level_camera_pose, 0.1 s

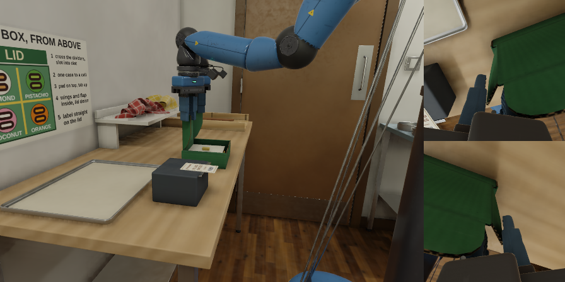R -43 132 1013, 0 100 0, -38 0 92, 22. L -71 133 834, 0 100 0, 64 0 77, 22. Base. Camera 1100, 1 24 97, 100 -3 0
R489533503500600500462500592022 L482533459500600500564500577022 B500500500

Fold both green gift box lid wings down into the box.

R489533503500600500475500597017 L483533459500600500553500585018
